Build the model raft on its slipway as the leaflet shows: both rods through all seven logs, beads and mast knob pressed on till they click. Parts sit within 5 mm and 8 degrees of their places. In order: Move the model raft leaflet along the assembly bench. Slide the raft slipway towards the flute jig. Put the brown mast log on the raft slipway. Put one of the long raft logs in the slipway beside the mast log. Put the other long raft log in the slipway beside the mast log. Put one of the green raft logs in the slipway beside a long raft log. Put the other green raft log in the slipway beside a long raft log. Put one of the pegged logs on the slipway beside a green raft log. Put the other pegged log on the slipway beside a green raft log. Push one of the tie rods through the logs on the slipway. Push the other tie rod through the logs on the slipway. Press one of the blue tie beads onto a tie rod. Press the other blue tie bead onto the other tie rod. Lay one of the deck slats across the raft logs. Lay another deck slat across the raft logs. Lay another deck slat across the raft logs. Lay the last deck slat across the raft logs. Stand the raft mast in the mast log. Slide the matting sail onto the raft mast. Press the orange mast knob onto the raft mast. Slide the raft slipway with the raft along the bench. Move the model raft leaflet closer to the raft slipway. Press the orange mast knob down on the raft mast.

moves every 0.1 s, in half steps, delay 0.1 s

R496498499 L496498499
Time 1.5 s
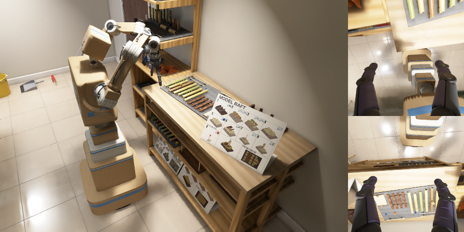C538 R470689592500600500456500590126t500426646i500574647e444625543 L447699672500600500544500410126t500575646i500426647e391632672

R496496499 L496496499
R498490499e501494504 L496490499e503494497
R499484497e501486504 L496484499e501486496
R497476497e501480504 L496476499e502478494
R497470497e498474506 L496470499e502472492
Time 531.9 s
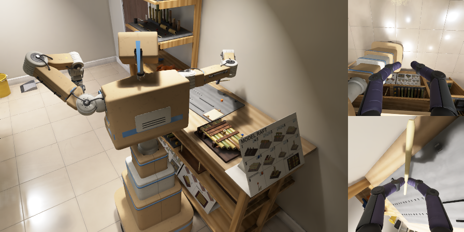C538 R583732665491590543493543410002t500491645i500509646e583664581 L361710543496600494440503580020t500519646i500482646e339623502

R422488545513458471500t500512494i500481490
R420486543513458471500
R418486541515456471500
R414484541515456471500
R409482536517456471500t500514493i500479489
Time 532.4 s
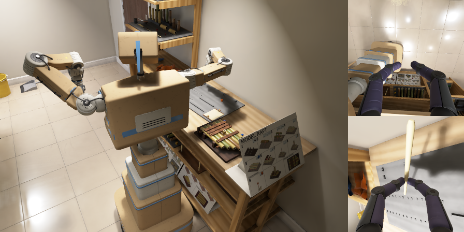C538 R563730678497586551540548422002t500491645i500509646e578666590 L361710543496600494440503580020t500519646i500482646e339623502

R403478530519458472500t500512494i500481490
R400476521518460473500e471498532
R396474519520460474500
R390472517521458472500
R388474514521456472500
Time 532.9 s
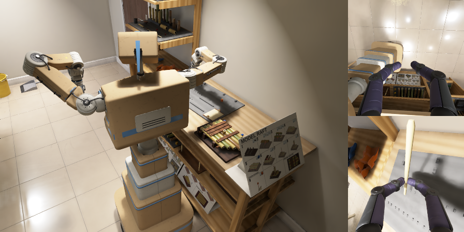C538 R537724687496578563578542453002t500491645i500509646e570666599 L361710543496600494440503580020t500519646i500482646e339623502

R389470510522458474500
R390468500524460476500t500514493i500479489
R388466490524462478500t500513494i500480490
R389464480524462478500t500512494i500481490
R394464477524464480500
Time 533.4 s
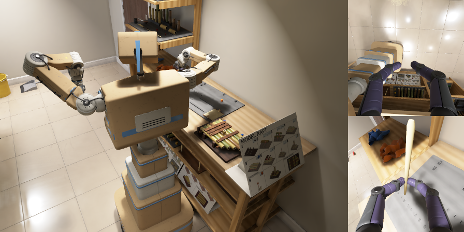C538 R506717690488566575597525494002t500491645i500509646e560667606 L361710543496600493440503580020t500519646i500482646e339623502

R394464475526466480500
R398466475526468482500e460494521
R412470476521472484500
R429474482517478487500
R451482486511484491500
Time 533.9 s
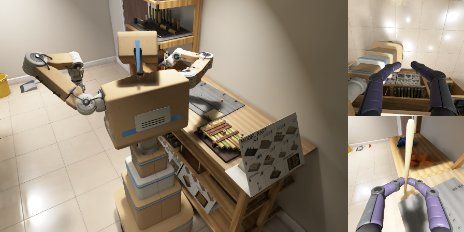C538 R479708685475552582596505527002t500491645i500509646e551666612 L360710543496600494440503580020t500519646i500482646e339623502

R475488492
R494494495
hold
hold
hold
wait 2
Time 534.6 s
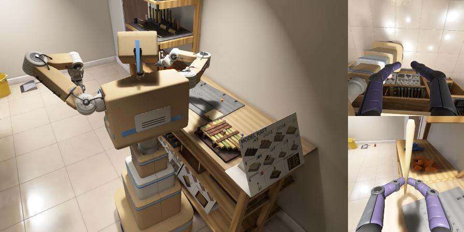C538 R472706683471549582594499533002t500491645i500509646e548666613 L360710543496600494440503580020t500519646i500482646e339623502

R502498498
hold
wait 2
B499501496
B498506483
B496512466
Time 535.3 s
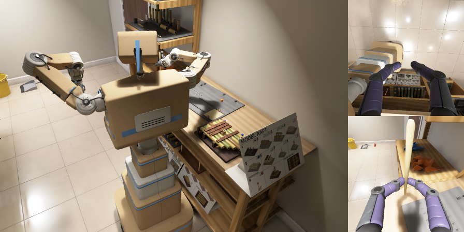C538 R473707683472549582594499533002t500491645i500509646e548666613 L361710543496600494440503580020t500519646i500482646e339623502

B493517452
B492522441
B492524434
B492523436
B492521441
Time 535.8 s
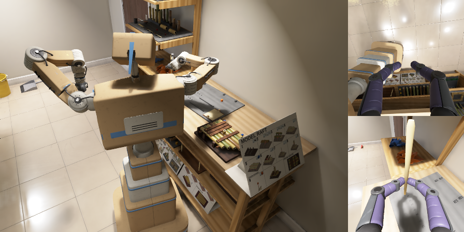C538 R498706671487549586599499515002t500491645i500509646e559666588 L361710553495600495456502590020t500519646i500482646e333623517

R500498498 B494517453
B496511468
B498505486
B498503491
B496503485
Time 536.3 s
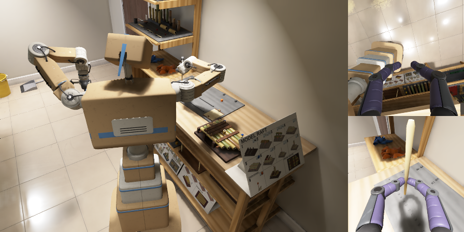C538 R516706658500549587600499501002t500491645i500509646e564666567 L364710562494600495469503595020t500519646i500482646e330623530

B492506475
B489509464
B487511454
B485513445
B483516437
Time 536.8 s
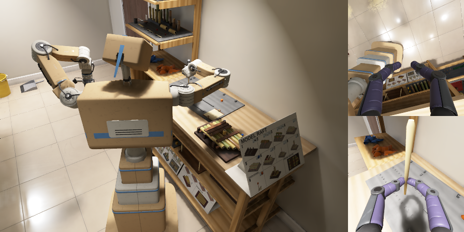C538 R532706642511549586599499488002t500491645i500509646e569666541 L369710566493600496482502598020t500519646i500482646e332623541

B481518430
B480519425
B479519422
B479520421
B479520420
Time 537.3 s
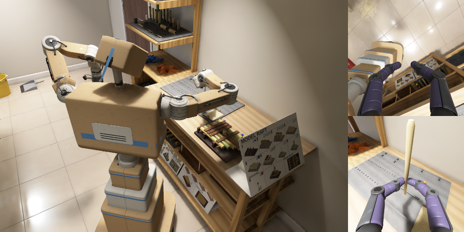C538 R557706607532549581593499464002t500491645i500509646e569666504 L381710573493600498506503600020t500519646i500482646e338623555

B479520420
B479519423
B480518427
Rt500514493i500479489 B482516435
Rt500513494i500480490 B484515441
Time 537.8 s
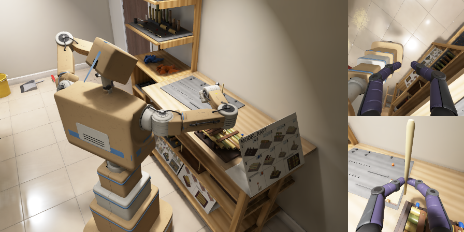C538 R574706559553549569579499439002t500491645i500509646e557666457 L396710576492600500534503594020t500519646i500482646e350623572

Ri500481491 B487512451
B489510461
B492507471
B495505481
B498502492
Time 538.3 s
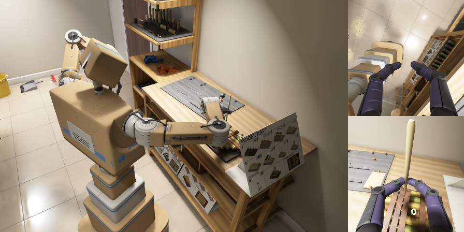C538 R578706529564549559568499426002t500491645i500509646e543666432 L405710577492600501550503587020t500519646i500482646e359623580

hold
hold
hold
hold
R497496485500502500500
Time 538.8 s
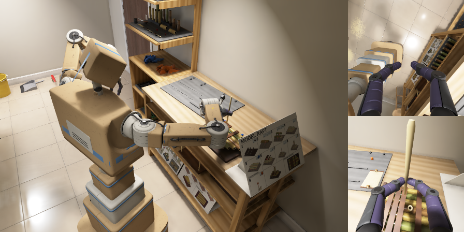C538 R578707527565549558567499425002t500491645i500509646e542666430 L406710577492600501551503586020t500519646i500482646e360623581

R497494471498506499500
R497494467497506501500
R497494471499506502500t500514493i500479489
R498496483t500512494i500481490
hold
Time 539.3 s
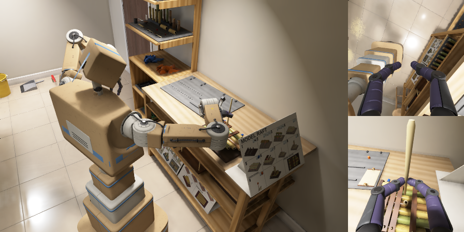C538 R578706520567550555564499423002t500491645i500509646e542665426 L406710577492600501551503586020t500519646i500482646e360623581

hold
hold
R496496498
R494498495
R492502494
R490504493
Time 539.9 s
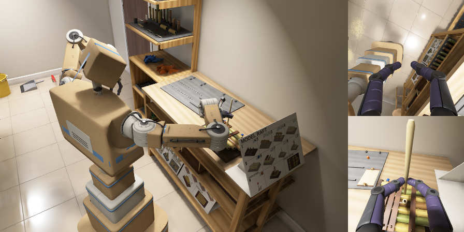C538 R578706519567550554563499423002t500491645i500509646e542665426 L406710577492600501551503586020t500519646i500482646e360623581

R490504493
R490504493
R490504493
R490504493
R492504494
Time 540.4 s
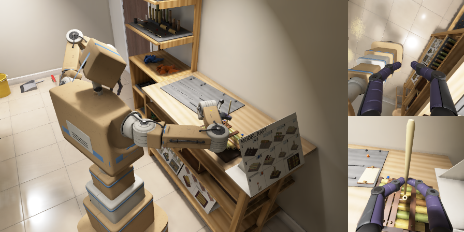C538 R576708518567550554563499423002t500491645i500509646e542666425 L406710577492600501551503586020t500519646i500482646e360623581

R492504494
R492506494
R492506494
R494506495
R496506498
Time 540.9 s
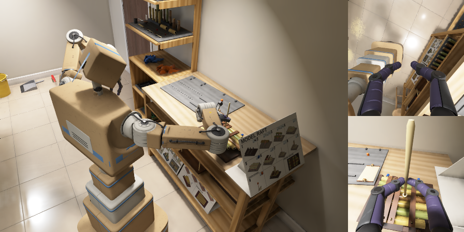C538 R574711516567550554563499423002t500491645i500509646e542667424 L406710577492600501551503586020t500519646i500482646e360623581

R500506500
R500504500501500498500
R498504499
R498506499
R498508499
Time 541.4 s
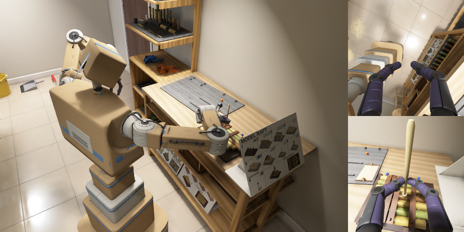C538 R575713516568550554563499422002t500491645i500509646e542668423 L406710577492600501551503586020t500519646i500482646e360623581

R498506499
R496506500
R496508498
R496508498
R498508499
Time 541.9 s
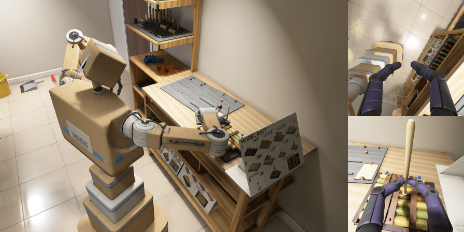C538 R575716517568550554563499422002t500491645i500509646e541670423 L406710577492600501551503586020t500519646i500482646e360623581

R498506499
R498506499
R496504498
hold
hold
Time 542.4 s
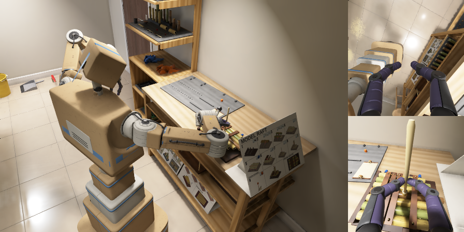C538 R575718517568550554563499422002t500491645i500509646e541671422 L406710577492600501551503586020t500519646i500482646e360623581

hold
Lt500504501i500496501
Lt500518505i500482505
Lt500537504i500462504
Lt500546500i500453500
Lt500539495i500461495
Lt500521496i500477495
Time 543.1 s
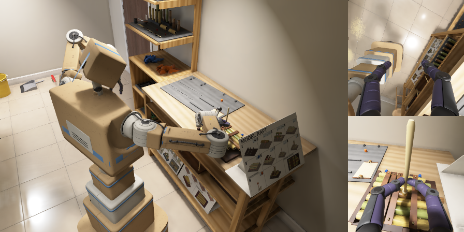C538 R575719516568550554563499423002t500491645i500509646e541671422 L406710577492600501551503586102t500560650i500442651e360623581

Lt500509497
hold
Ri500482491 Li500500499
Rt500506497i500491496 L502502505501494498500t500486500i500511500
Rt500499500i500501500 L508506515499484497500t500487500
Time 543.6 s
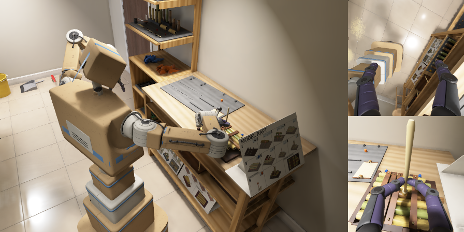C538 R575719516568550554563499423002t500491645i500509646e541671422 L406710577493600502551502586126t500574646i500428647e360623581

Rt500498500i500502500 L518512527500472496500t500488500i500511500
Rt500496500i500504500 L525518535501462494500t500493499i500510499
R490496493t500493500i500506500 L528522541500456491500t500495500i500511500
R476494481i500506500 L531524545501452489500t500495500i500511500
R460486468 L533524546501450489500t500495500i500512499
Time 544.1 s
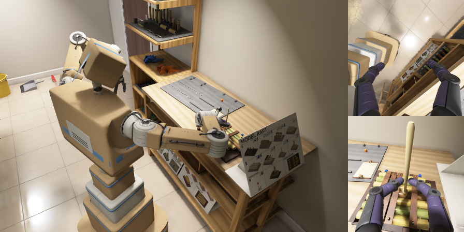C538 R574719516568550554563499423011t500486645i500513646e541671422 L412715585497600499526501597096t500557646i500445647e362627584

R450474461 L532522543502452492500t500493500i500511496
R455448465 L533522546502452492500t500492500i500512491
R467416476i500501501e505440534 L533522546503452490500t500492500i500513485
R477396484495498502500t500500501e502410535 L533524546503452490500t500492497i500512488
R480386487490496506500e490386524 L533524546505450491500t500492493i500510492
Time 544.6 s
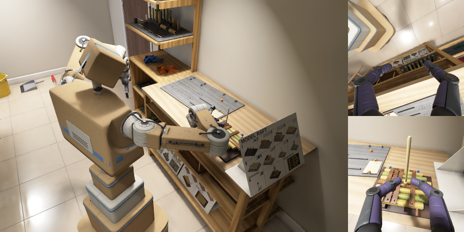C538 R563705508567549556564499424020t500482645i500518646e541659423 L422722599505600500476501597063t500546646i500466635e369635588

R471418478478494511500e481394506 L531524545506452492500t500492490i500510497
R452460471468488519500e479412498 L532520543509452491500t500489487i500506499
R441498465461484523500e479432496 L532522543508452493500t500489490i500505500
R438514463460482525500e481446502 L533522544508452493500t500491494i500503500
R437522465459482526500e481452506 L533524544508452493500t500494498
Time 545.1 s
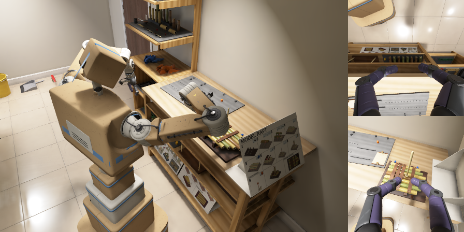C538 R551694501553570548573492432020t500482646i500518647e536638421 L432729611509599509436499577037t500530631i500477631e377642589

R434524466459482526500e480454512 L533524544508452493500t500495500
R434524466459480526500e479454519 L532522543507452495500t500495500
R435524469459480526500e480456526 L529520540507456495500t500495499i500502499
R436524467459480528500e478458534 L526518533507464495500t500493498i500507497
R436526467459480526500e483470541 L519512523506472497500t500500499i500503499
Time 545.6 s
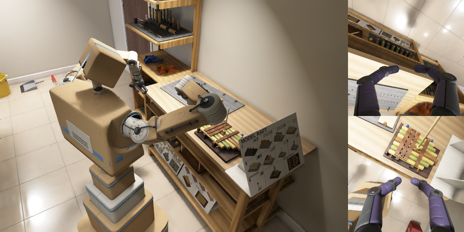C538 R534702492527593525586489450020t500482646i500518647e531626426 L441736623508598518410500543026t500522630i500479630e389650587

R435524469462480525500e489480548 L511504514505482498500t500501501i500498501
R439524471465482525500e488482550
R450520474469486520500e485484546
R463514481477490515500e489492539
R476506490486494511500
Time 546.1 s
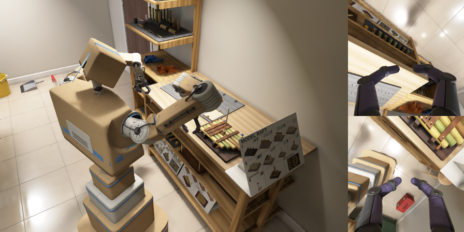C538 R519709484506600497594494466020t500482646i500518647e528622436 L443737626507597521406500533027t500522630i500479630e392652586

hold
hold
hold
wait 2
L496500498
hold
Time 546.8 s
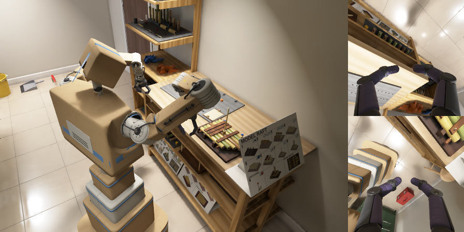C538 R517710483502600493595496468020t500482646i500518647e528622437 L443737626507597521406500533027t500522630i500479630e392651586

L496498498
hold
hold
B500500498
B502497491
B507492479
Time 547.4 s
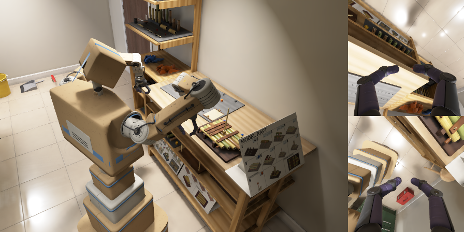C538 R517710483502600493595496468020t500482646i500518647e527622437 L443737626507597521406500533027t500522630i500479630e392652587

R502500496 B511487465
B515483453
B518479442
B521475433
B522473428
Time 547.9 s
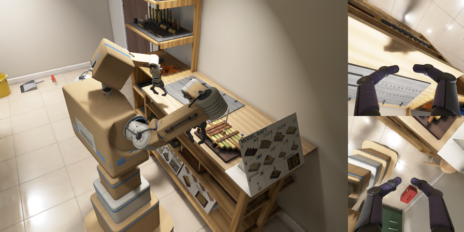C538 R529710465501600493588496453020t500482646i500518647e531622421 L480738618511597520413500548027t500522630i500479630e419652588

B523472425
B523471424
B521474430
B519476436
B517479444
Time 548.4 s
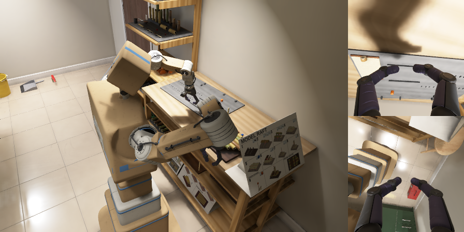C538 R542710431499600493572496431020t500482646i500518647e532622388 L536737592515597516429500570027t500522630i500479630e468652580

B514484456
B510488468
B505493483
hold
hold
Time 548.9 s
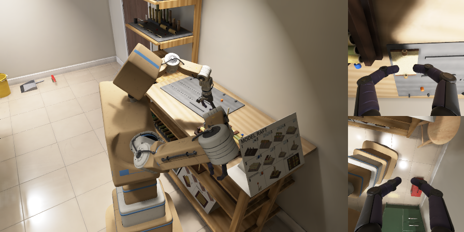C538 R545710415498600493563496422020t500482646i500518647e529622371 L558737576517597514438499578027t500522630i500479630e494652570

hold
hold
hold
hold
hold
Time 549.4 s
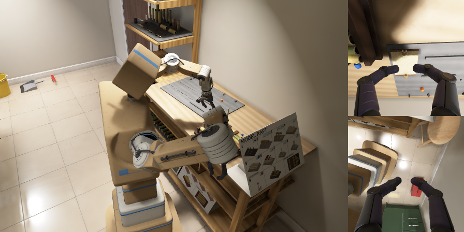C538 R545710415498600493563496423020t500482646i500518647e529622371 L558737576517597514438500578027t500522630i500479630e494652570

E502500
E518499
E546498
E581496
E610496
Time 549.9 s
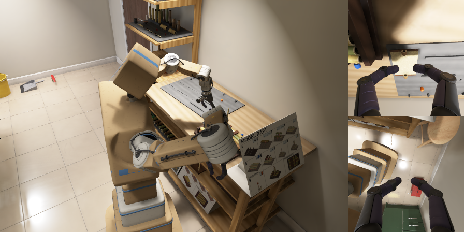C538 R545710415498600493563496423020t500482646i500518647e529622371 L558737576517597514438500578027t500522630i500479630e494652570

E627495
E628495
E612495
E583497
hold
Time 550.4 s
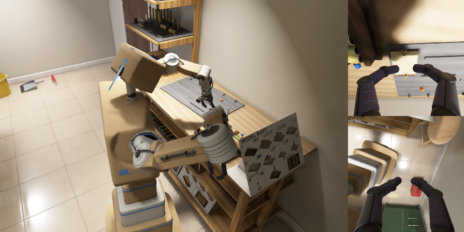C538 R544710415498600493563496423020t500482646i500518647e529622371 L558737576517597514438500578027t500522630i500479630e494652570

hold
hold
hold
hold
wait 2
L499516499
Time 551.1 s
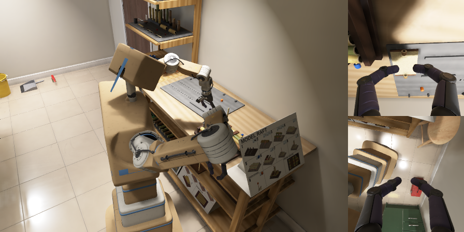C538 R544710415498600493563496423020t500482646i500518647e529622371 L558737576517597514438500578027t500522630i500479630e494652570

L500536497
L501546496
L501548496
L500540497
L499530499499502499500
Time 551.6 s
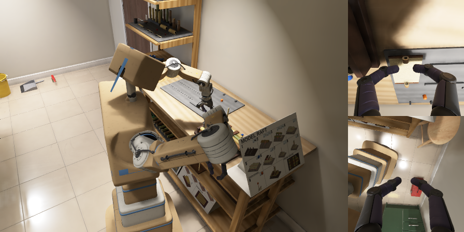C538 R545710415498600493563496423020t500482646i500518647e529622371 L559748575517598514438500578027t500522630i500479630e496658568

L497524500
L496522499
L496510499
hold
L497496500
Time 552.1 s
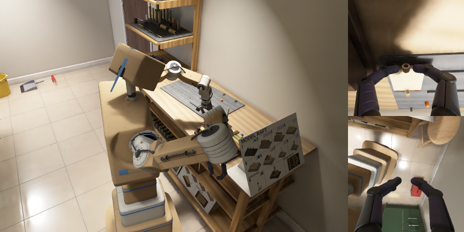C538 R545710415498600493563496423020t500482646i500518647e529622371 L559754575518598513438500579027t500522630i500479630e496663568

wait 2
L497500500
L497502500
L497502500
L497502500
L497502500501500499500
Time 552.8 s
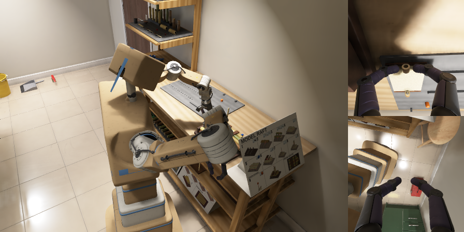C538 R545710415498600493563496423020t500482646i500518647e529622371 L559754575518598513438500579027t500522630i500479630e496663568

L497496500500500500500
L496496499
hold
hold
hold
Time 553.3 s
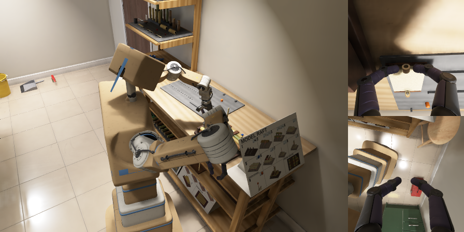C538 R544710415498600493563496423020t500482646i500518647e529622371 L559754575518598513438500579027t500522630i500478630e496663568

hold
Lt500494500i500505500
L499498499501500499500
Li500505500
Lt500497500i500505500
Li500505500
Lt500498500i500505500
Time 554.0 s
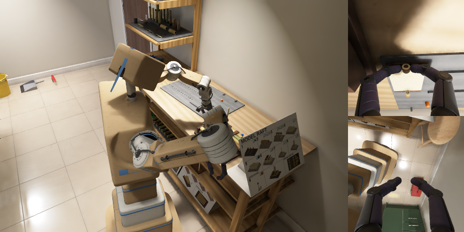C538 R544710415498600493563496423020t500482646i500518647e529622371 L559754575518597514438500579016t500516630i500484630e496663568

L496500499t500500499i500503498
Lt500495496i500510494
Lt500490493i500516489
Lt500489493i500517489
Lt500488494i500518490
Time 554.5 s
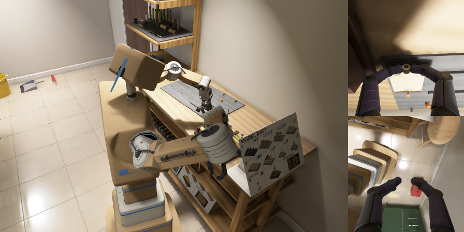C538 R545710415498600493563496423020t500482646i500518647e529622371 L559755575518597514438500579011t500515628i500487629e496663568

L497498500i500517491
L497500500
hold
hold
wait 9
L497488500
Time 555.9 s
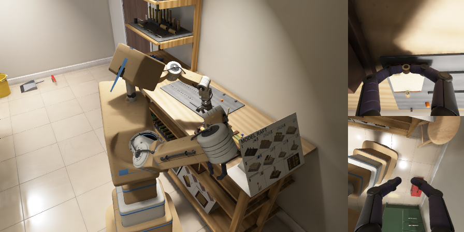C538 R544710415498600493563496423020t500482646i500518647e529622371 L559755575518597514438500579010t500514628i500487629e496663568

L497478500
L497468500
L496460499
L496444499
L497428500
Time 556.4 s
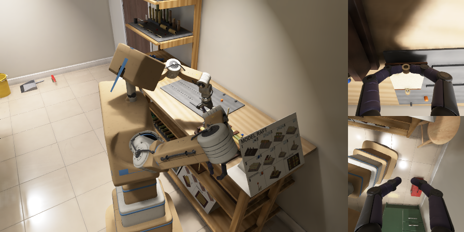C538 R544710415498600493563496423020t500482646i500518647e529622371 L559746575518597514439500579010t500514629i500487629e495658569

L497418500
L496420499
L496434499
L497454500
L497474500
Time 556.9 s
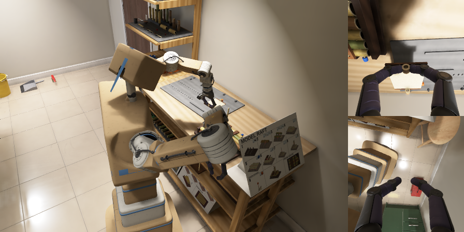C538 R544710415498600493563496423020t500482646i500518647e529622371 L559729575518597514439500579010t500514629i500487630e494649569

Lt500490494i500518489
hold
hold
L497496486492494500500
L497496469482490499500
L498498453473484499500
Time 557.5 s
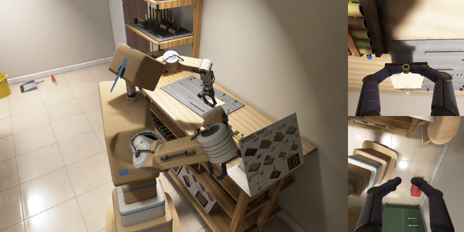C538 R545710415498600493563496423020t500482646i500518647e529622371 L559727572518598509436505576010t500514629i500487629e493648569

L496500441465480499500
L496500435459478499500
L496498435458478498500
L497492436455476498500e485518527
L498484442456478499500e486520526
